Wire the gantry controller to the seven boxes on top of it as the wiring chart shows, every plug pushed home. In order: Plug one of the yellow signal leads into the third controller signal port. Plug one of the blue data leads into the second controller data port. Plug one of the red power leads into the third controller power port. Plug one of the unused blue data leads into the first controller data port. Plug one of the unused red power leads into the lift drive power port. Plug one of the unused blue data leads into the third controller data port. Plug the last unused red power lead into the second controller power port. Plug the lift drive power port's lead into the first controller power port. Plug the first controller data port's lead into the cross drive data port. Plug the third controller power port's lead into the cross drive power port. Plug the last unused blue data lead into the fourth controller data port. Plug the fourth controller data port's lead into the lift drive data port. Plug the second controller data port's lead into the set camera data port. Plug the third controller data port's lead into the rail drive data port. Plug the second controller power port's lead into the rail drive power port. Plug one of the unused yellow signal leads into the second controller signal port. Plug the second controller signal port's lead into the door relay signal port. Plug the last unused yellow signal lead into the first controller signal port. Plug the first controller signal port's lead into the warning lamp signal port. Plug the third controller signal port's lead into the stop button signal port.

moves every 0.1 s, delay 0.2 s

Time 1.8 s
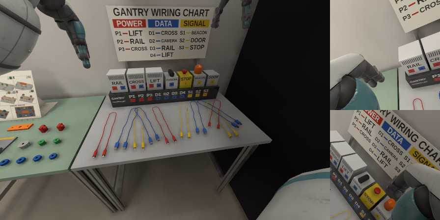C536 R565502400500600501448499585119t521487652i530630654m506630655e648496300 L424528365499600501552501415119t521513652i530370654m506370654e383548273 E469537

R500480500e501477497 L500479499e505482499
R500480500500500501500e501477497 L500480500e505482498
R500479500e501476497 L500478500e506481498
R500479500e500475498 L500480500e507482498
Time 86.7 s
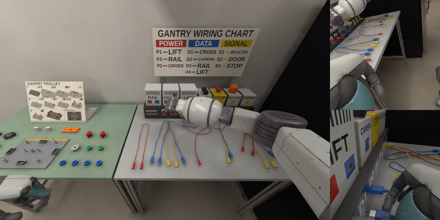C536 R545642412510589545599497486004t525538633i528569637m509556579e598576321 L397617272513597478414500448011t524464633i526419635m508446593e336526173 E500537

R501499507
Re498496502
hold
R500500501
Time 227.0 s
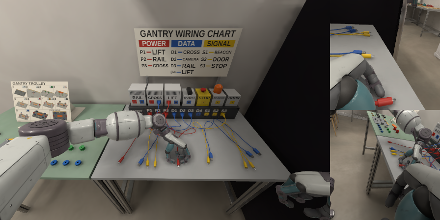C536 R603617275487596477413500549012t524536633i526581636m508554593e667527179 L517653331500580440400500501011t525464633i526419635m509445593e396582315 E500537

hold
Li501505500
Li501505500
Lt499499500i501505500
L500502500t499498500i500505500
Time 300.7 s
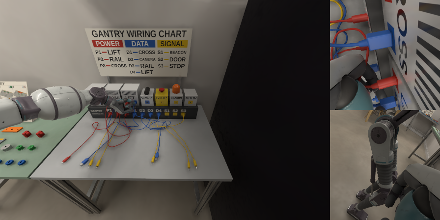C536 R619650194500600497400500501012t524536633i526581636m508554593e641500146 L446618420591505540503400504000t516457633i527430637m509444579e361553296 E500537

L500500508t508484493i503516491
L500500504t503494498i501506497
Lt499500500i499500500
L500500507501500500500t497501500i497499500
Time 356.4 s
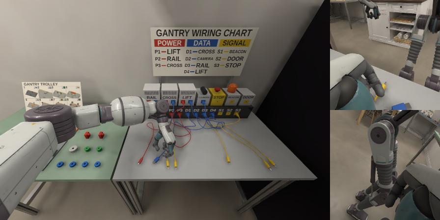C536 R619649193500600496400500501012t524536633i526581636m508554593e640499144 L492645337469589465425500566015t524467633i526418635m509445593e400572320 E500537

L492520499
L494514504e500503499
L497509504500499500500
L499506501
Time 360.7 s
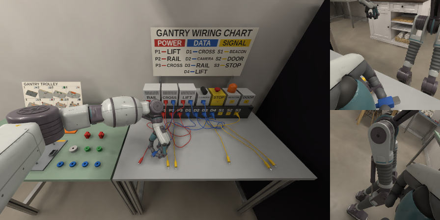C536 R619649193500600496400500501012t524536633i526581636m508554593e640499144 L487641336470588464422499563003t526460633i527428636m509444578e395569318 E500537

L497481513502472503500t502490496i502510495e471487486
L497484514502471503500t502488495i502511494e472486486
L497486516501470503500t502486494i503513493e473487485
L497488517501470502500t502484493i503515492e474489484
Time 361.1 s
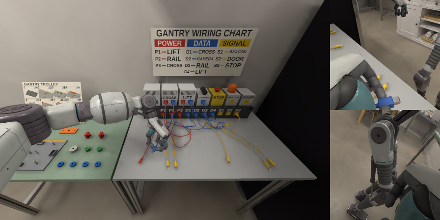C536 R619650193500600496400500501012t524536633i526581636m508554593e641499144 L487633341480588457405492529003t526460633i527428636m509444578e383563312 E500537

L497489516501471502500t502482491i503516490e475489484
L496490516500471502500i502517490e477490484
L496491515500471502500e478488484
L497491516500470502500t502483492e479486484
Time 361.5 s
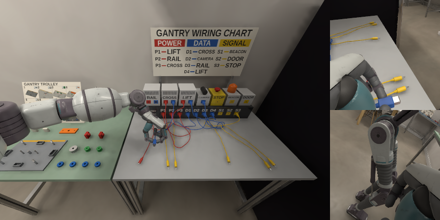C536 R619649193500600496400500501012t524536633i526581636m508554593e640499144 L486629347493588453401488493003t526460633i527428636m509444578e376559307 E500537

L497493515500470502500t503482491i493517489e481486485
L497494516500471502500e482484486
L497495516500471501500
L497495516501471501500t505483491i500517489
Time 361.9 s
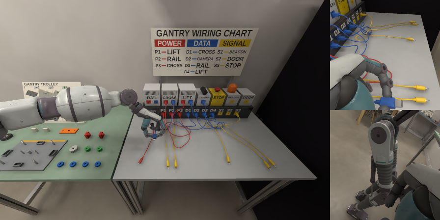C536 R619650193500600496400500501012t524536633i526581636m508554593e641499145 L486625354510587452413484452002t524459633i537430635m509444578e368554302 E500537

L497494515501471501500
L497495514500470501500t505482491i503516490e493481493
L498496514500470500500e494482494
L498496514501471500500
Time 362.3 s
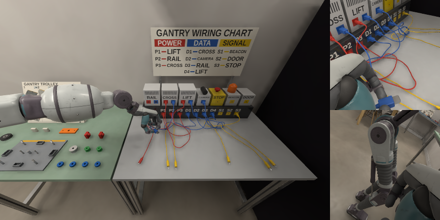C536 R619649193500600496400500501012t524536633i526581636m508554593e640499144 L485623361527588460441482421003t526460633i527428636m509444578e363547297 E500537

L497498513501471501500i498517489
L496498512501471501500
L497497513502471501500
L498497513502470501500
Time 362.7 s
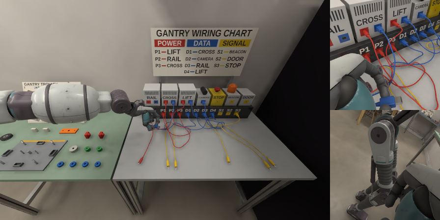C536 R619650193500600496400500501012t524536633i526581636m508554593e641499145 L484621368542587476484481403002t527459633i531428636m509444578e361543295 E500537

L500498513502470501500e511505511
L500498513503471502500i502517490e514504514
L501497513503471502500e519504518
L501497513503471502500e524505521
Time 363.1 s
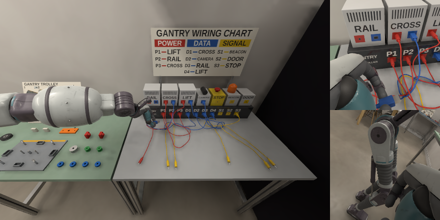C536 R619650193500600496400500501012t524536633i526581636m508554593e641499145 L483620374548588497525483405003t527460633i529428636m509444578e364545299 E500537

L501497513503471503500i503516491e529503524
L502497512503471504500e532502526
L503497512503471505500e537502528
L503497513503470505500e542502529
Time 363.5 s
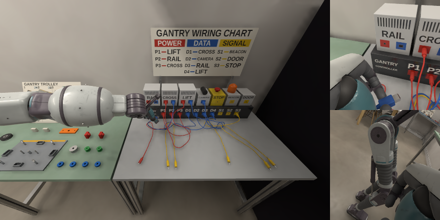C536 R619650194500600496400500501012t524536633i526581636m508554593e641499145 L483619380544588517558487420003t528460633i527428635m509444578e371546305 E500537

L503495515503470506500e544502528
L502497516502471506500e547504527
L503498519501471506500e549505525
L502500523501472505500e549507522
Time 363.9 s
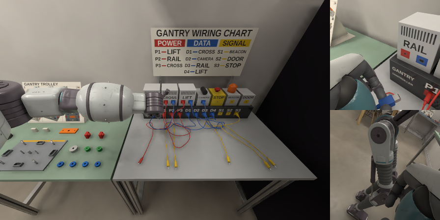C536 R619650193500600496400500501012t524536633i526581636m508554593e641499145 L483617386528589536587493450003t528460633i527428636m509444578e386547316 E500537

L502501529501475504500e546507518
L501504532500479503500e539508514
L501504531500485502500e533506511
L500504527500491501500e524505507
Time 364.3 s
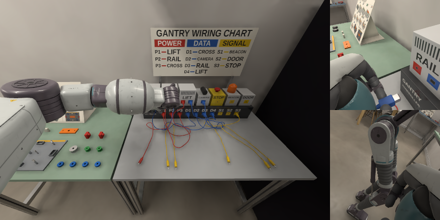C536 R619650194500600496400500501012t524536633i526581636m508554593e641499145 L482617398505590544600499491003t528460633i527428636m509444578e409551326 E500537

L500503523e517502505
L500503519
L501503512501500501500
L501500507t502482491
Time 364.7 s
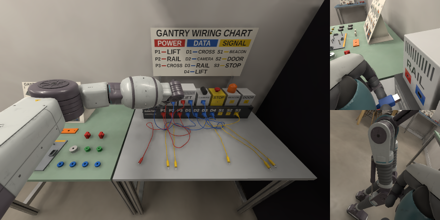C536 R619650193500600496400500501012t524536633i526581636m508554593e641499145 L482618409499590544600500503003t528460633i527428636m509444578e417552329 E500537

L501500503t501486493i502512493m500500499
Lt500491496i501508496
Lt500492497i501507497
hold
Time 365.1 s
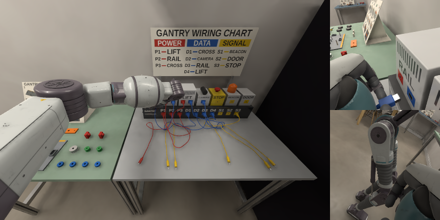C536 R619650193500600496400500501012t524536633i526581636m508554593e640499144 L482618412498590544600501503003t528460633i527428635m509444578e418552329 E500537

L500500501499501500500i501507496
L500500502496503503500
L500500504494505505500
L500500505493506506500
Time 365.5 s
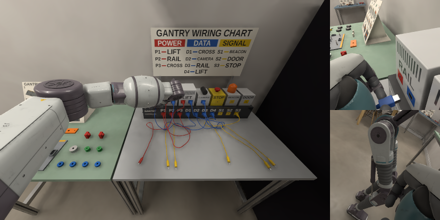C536 R619650193500600496400500501012t524536633i526581636m508554593e641499145 L482618412498590543600501502003t527460633i527428636m509444578e419552329 E500537

L499500504494506506500
L499499502
L499499501499501501500
hold
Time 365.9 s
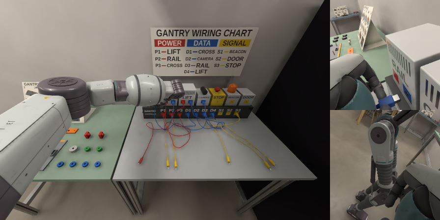C536 R619650193500600496400500501012t524536633i526581636m508554593e640499144 L482619413494593536599509494003t527460633i527428635m509444578e421550330 E500537

hold
L502499503502499500500
L502498507504498499500
L502498508
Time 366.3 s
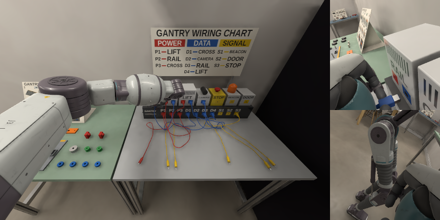C536 R619650193500600496400500501012t524536633i526581636m508554593e641499145 L482619413494593535599509493003t527460633i527428635m509444578e422550330 E500537

L501499508
L501500507
L500500506e504497501
L500499504
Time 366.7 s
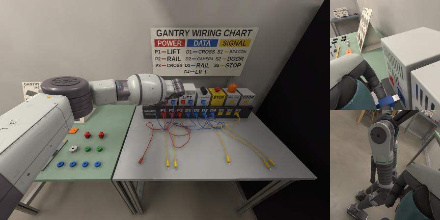C536 R619650193500600496400500501012t524536633i526581636m508554593e640499145 L483618416494592538599509495003t527460633i527428635m509444578e423550330 E500537

Lt501491496i502509496m500500501
L500501501t501490495i502510495
Lt501488494i502512494
Lt499485493i503515492
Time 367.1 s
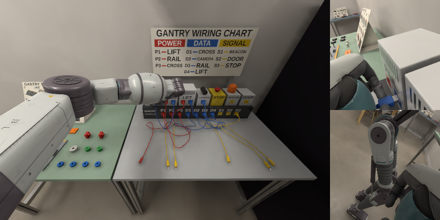C536 R619650193500600496400500501012t524536633i526581636m508554593e641499145 L483618418494592538599509495003t527460633i527427635m509444578e424550331 E500537

L501500503t500484492i504517491
L501500505t500483491i504518490
L503501507
L505501508i495518489
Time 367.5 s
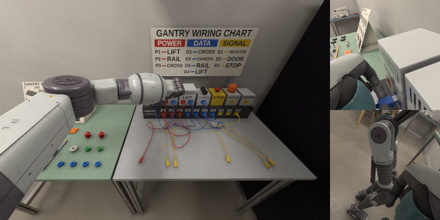C536 R619650193500600496400500501012t524536633i526581636m508554593e641499145 L482618418494592538600509495003t526459633i530427636m509444578e424550331 E500537

L502501507
L501501507
L501501508
L501501510
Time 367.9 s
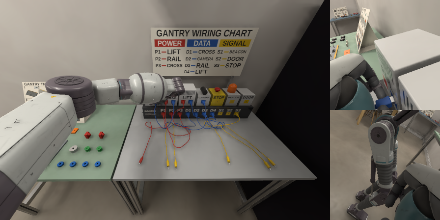C536 R619650194500600496400500501012t524536633i526581636m508554593e640499145 L482618420494592538600509495003t523459632i527427636m509444578e425550331 E500537

L500501511500500500500
L501501512
hold
L501501507
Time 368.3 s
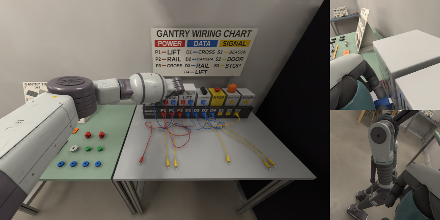C536 R619650194500600496400500501012t524536633i526581636m508554593e641499145 L482618422494592538600508496003t522459632i527427636m509444578e427550331 E500537

hold
hold
L501501504502501501500
L502501502505501501500
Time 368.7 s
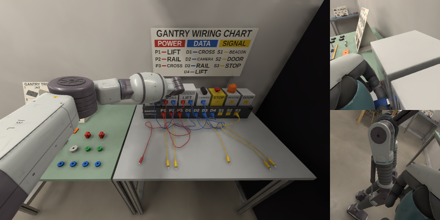C536 R619650194500600496400500501012t524536633i526581636m508554593e641499145 L482618423494592538600508496003t522459632i527427636m509444578e427550332 E500537

L501501501507500500500
L501501502506500500500
L501501502
L501501502501501501500
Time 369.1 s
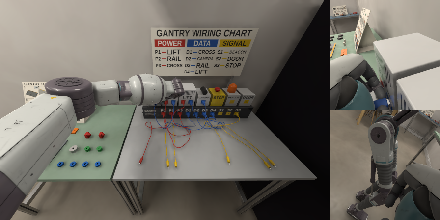C536 R619650193500600496400500501012t524536633i526581636m508554593e641499145 L482618423494589546600508497003t523459632i527427636m509444578e424551331 E500537

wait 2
L501500502t502491496i502510495
L501500501t499500500i500501500
Lt500501500i500499500
hold
Lt500501500i500499500
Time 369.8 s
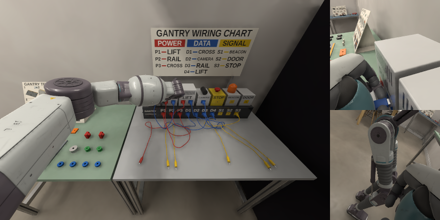C536 R619650193500600496400500501012t524536633i526581636m508554593e641499145 L482618423494588547600509496004t522460632i526426637m509444578e424551330 E500537

L500500500500500499500t500502500
L499501495500500495500t500505500i499497499
L498502489500500492500t500504500i499496499
L497503484499500494500t500501500i500497499e482500496
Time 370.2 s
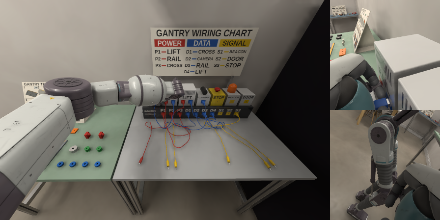C536 R619650193500600496400500501012t524536633i526581636m508554593e640499144 L482618422497588547600506496007t522462632i526424637m509444578e422551330 E500537

L498502483t501499501i500498500m500501506
L499501489m500502509
Lm500501510
Lt501500500i500500499m500500507
